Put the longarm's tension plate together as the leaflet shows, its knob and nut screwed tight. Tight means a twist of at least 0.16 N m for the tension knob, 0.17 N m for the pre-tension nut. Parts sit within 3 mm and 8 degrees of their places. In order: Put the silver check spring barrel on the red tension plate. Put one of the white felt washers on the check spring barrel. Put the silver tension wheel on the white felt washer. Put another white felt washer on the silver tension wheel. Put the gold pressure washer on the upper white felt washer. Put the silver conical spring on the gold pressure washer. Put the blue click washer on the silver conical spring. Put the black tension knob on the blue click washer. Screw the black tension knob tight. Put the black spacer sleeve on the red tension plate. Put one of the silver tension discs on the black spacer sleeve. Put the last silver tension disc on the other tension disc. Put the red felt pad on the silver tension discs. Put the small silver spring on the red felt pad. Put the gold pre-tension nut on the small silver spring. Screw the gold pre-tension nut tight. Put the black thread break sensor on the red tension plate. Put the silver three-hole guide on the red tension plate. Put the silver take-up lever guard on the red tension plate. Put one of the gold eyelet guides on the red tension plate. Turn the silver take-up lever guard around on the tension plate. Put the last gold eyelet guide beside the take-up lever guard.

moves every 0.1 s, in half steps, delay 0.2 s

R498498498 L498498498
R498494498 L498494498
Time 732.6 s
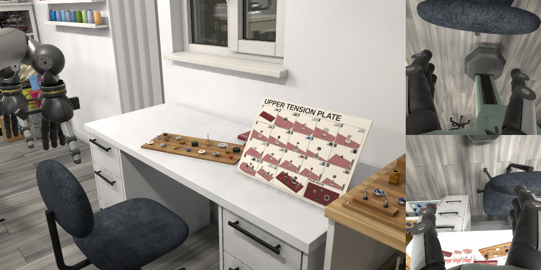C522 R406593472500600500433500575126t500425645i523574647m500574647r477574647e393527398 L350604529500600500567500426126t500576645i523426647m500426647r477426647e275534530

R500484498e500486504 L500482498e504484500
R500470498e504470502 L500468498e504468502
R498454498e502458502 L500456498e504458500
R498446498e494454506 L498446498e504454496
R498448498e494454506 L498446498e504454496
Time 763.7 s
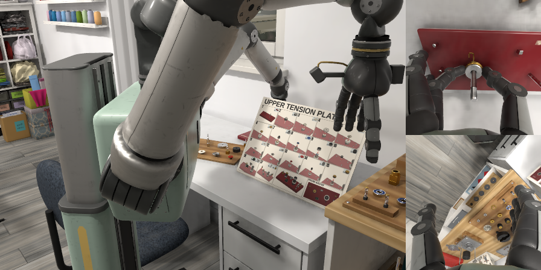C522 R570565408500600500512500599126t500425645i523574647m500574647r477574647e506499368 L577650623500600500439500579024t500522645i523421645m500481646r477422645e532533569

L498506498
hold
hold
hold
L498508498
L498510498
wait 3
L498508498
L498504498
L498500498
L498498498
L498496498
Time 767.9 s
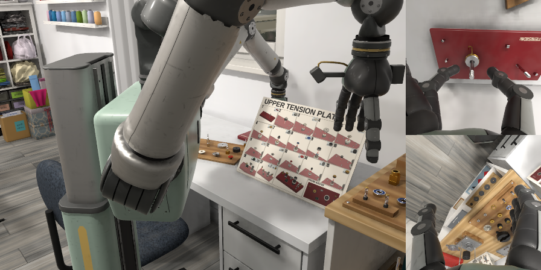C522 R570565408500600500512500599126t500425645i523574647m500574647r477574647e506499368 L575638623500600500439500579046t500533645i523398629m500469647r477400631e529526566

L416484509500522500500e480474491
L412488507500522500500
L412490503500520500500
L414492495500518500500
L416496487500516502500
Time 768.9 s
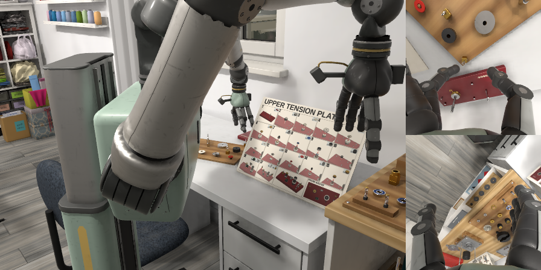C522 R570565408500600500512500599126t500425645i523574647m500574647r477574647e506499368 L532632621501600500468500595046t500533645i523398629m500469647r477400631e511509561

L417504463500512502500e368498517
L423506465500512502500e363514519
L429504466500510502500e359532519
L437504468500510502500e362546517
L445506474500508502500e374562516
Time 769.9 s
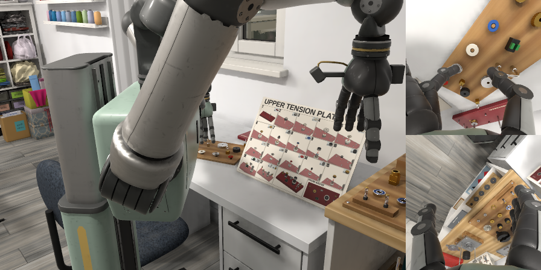C522 R570565408500600500512500599126t500425645i523574647m500574647r477574647e506499368 L496637605501600500488500599046t500533645i523398629m500469647r477400631e442524569

L498534500
L498520500
L498508500
L496502498
hold
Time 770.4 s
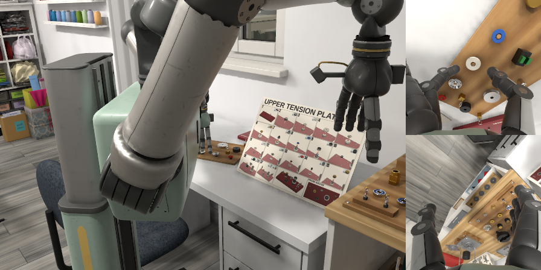C522 R570565408500600500512500599126t500425645i523574647m500574647r477574647e506499368 L494647604500600500489500599046t500533645i523398629m500469647r477400631e441530573

hold
L500500500
L500504498
L498508498
L498512496
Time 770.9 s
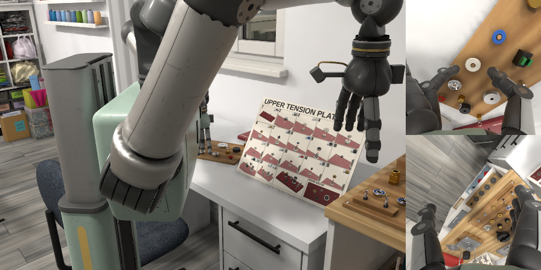C522 R570565408500600500512500599126t500425645i523574647m500574647r477574647e506499368 L494648604500600500489500599046t500533645i523398629m500469647r477400631e442530574

L498514498
L498514498
L500510498
L500504496
L498500498
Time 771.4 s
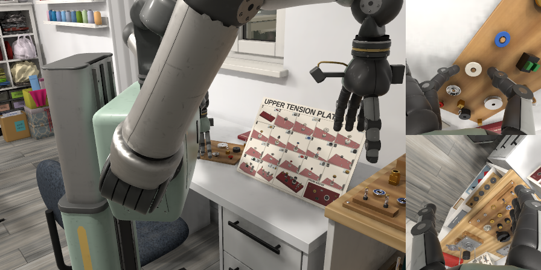C522 R570565408500600500512500599126t500425645i523574647m500574647r477574647e506499368 L493652604500600500489500599046t500533645i523398629m500469647r477400631e442532575

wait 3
Lt500496500m500504500r500498498
Lt500495500m500505500
Lt500495500m500505500
Lt500495500m500505500
Lt500495500m500505500r500497497
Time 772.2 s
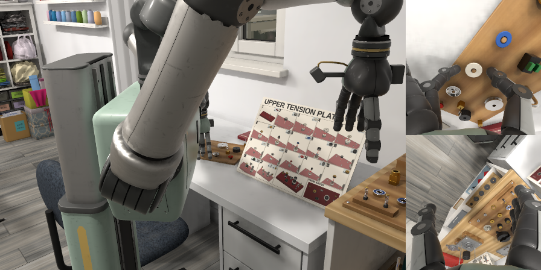C522 R570565408500600500512500599126t500425645i523574647m500574647r477574647e506499368 L493652604500600500489500599041t500531645i523398629m500472647r477400632e442532576

Lt500495500m500505500
Lt500495500m500505500
Lt500495500m500505500
Lt500495500m500505500
Lt500497499m500505498r500497497
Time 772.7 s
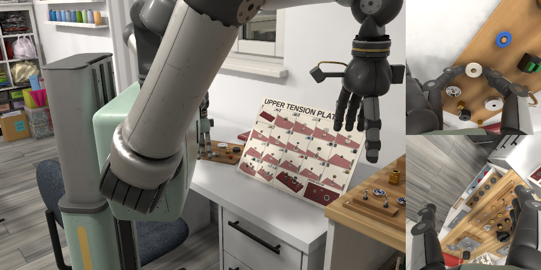C522 R570565408500600500512500599126t500425645i523574647m500574647r477574647e506499368 L493652604500600500489500599027t500523645i523398629m500479647r477401632e442532576

Lt500495498i500504504m500510497r500499499
Lt500492497i500506505m500514495r500503502
Li500506505m500513495r500505504
Lt500490497i500506505m500514495r500505504
Li500506505r500503502
Li500507505m500513496r500502501
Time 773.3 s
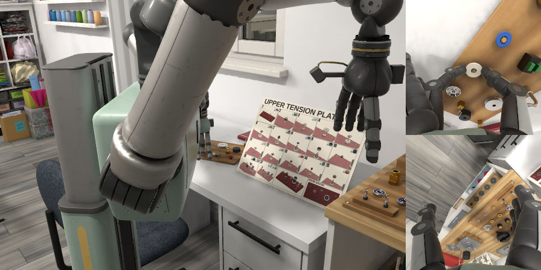C522 R570565408500600500512500599126t500425645i523574647m500574647r477574647e506499368 L493652604500600500489500599024t500522645i523403634m500481646r477407637e442532576

L498500498
Lr500504502
Lt500491497i500504502r500505503
Li500504503r500506503
L498500498i500505503r500505503
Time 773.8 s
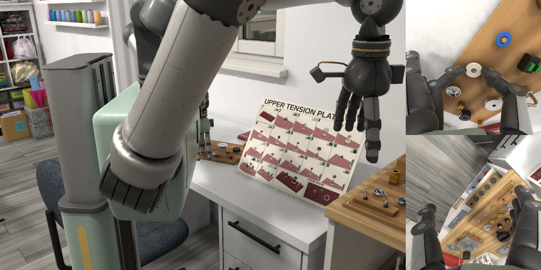C522 R570565408500600500512500599126t500425645i523574647m500574647r477574647e506499368 L493652604500600500489500599023t500522645i523411640m500481647r477411640e442532576

hold
Li500499499r500504502
Li500500499r500502501
Li500501500
L498492498i500504502r500501500
L498482498i500505502
